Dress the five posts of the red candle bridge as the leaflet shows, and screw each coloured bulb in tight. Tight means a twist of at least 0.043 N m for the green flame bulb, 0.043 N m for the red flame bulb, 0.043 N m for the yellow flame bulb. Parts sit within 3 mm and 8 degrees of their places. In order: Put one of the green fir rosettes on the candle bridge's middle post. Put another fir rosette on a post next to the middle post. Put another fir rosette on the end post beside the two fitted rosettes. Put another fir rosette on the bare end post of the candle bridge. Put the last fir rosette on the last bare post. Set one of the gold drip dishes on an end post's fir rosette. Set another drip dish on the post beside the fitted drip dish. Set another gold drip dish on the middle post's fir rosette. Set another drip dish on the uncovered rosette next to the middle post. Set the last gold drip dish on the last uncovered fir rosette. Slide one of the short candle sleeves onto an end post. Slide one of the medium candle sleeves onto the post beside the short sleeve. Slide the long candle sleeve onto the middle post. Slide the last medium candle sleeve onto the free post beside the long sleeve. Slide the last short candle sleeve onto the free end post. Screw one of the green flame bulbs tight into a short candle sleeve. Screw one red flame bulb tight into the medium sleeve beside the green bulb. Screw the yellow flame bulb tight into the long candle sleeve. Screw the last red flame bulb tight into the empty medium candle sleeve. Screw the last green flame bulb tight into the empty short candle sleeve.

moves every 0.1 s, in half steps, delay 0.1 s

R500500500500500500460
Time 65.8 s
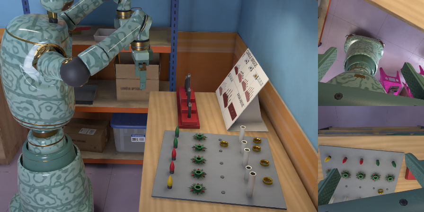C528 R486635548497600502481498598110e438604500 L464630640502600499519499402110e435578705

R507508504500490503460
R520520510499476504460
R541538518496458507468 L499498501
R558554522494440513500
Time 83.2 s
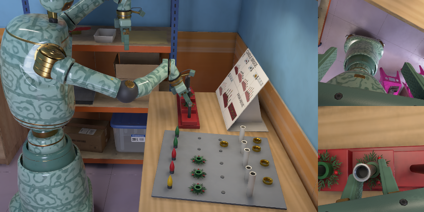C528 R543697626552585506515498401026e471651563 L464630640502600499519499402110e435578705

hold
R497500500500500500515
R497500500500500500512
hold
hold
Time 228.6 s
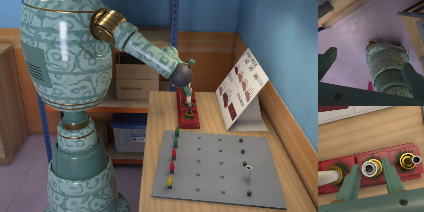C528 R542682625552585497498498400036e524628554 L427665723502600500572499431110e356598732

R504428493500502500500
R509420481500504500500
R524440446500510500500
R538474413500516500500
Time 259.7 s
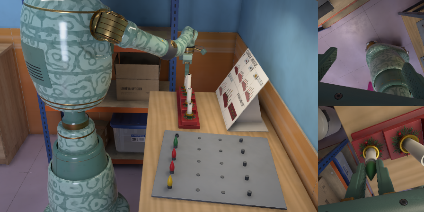C528 R542685684502600497476498403018e512625618 L427665723502600500572499431110e356599732

R500498500501614499500
R500498500501614499500
R500498500500614500500
R500500500500612500500
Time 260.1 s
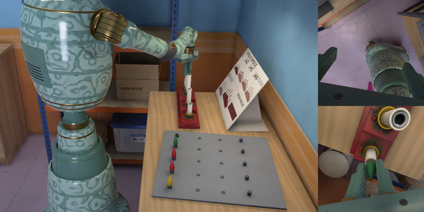C528 R541685683499600497412498453018e511626618 L427665723502600500572499431110e356599732

R500500500500612500500
R500500500500614500500
R500498500500614500500e500500500
R500498500500614500500
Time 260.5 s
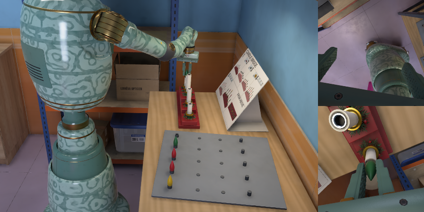C528 R541685684497600498410498543018e510627619 L427665723502600500572499431110e356599732

R500498500500614500500
R500498500501614499500
R500498500501612499500
R500498500500614500500
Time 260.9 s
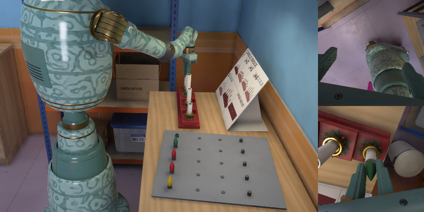C528 R541685684497600501472498596018e509628619 L427665723502600500572499431110e356599732

R501498499500614500500
R501498499500610500500
R501498499500594500500
R500498500500562500514
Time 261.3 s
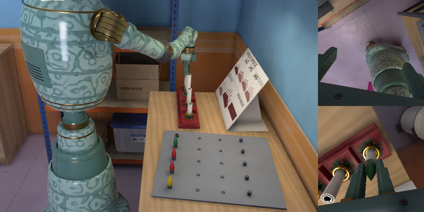C528 R541685685498600503550498587018e507629621 L427665723502600500572499431110e356599732

R500498500500492500509
R501498499500426500500
R501498499500394500500
R501498499501384499500e514494494
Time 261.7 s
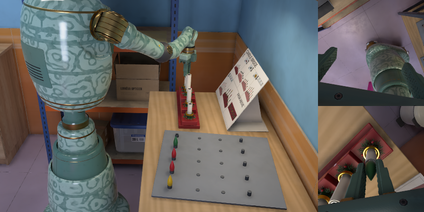C528 R541685685498600503544498590018e507629621 L427665723502600500572499431110e356599732

R499500499500384500500
R499500499500386500500
R500500500500388500500
R500500500500386500500
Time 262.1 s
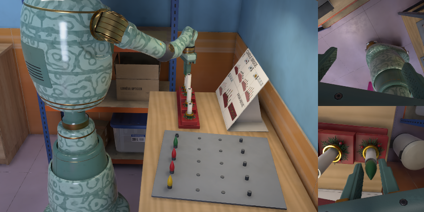C528 R541685684497600501452498588027e509627619 L427665723502600500572499431110e356599732

R499498499500386500500
R499498499500386500500
R500498500500386500500
R500500500500386500500
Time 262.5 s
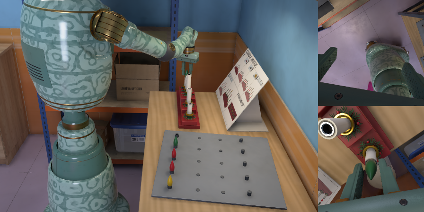C528 R541685684497600498403498523027e510626619 L427665723502600500572499431110e356599732

R499500499500386500500
R499498499500388500500
R501498499500386500500
R501500499500386500500
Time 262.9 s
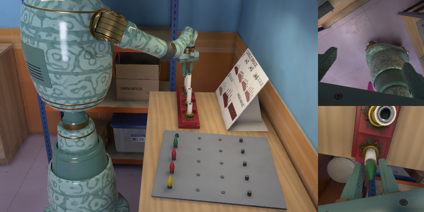C528 R541685684499600497418498443027e511626619 L427665723502600500572499431110e356599732

R500500500500388500500
R500498500500386500500
R499498499500386500500
R499498499500386500500
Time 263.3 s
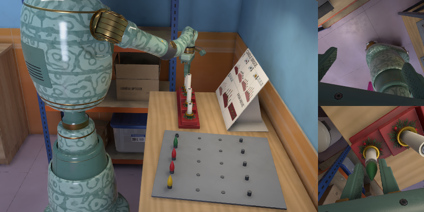C528 R542685684502600497487497401027e512625618 L427665723502600500572499431110e356599732

R500498500501386501500
R500498500501386501500
R500500500501386499500
R499500499501390499500
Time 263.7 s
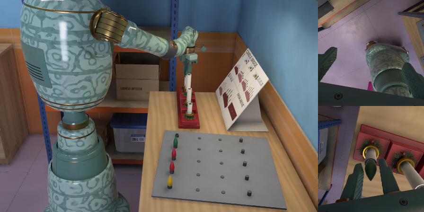C528 R542685684503600500565498424027e512624618 L427665723502600500572499431110e356599732

R499500499500408500500
R500498500500432500500e507492498
R500498500500464500500
hold
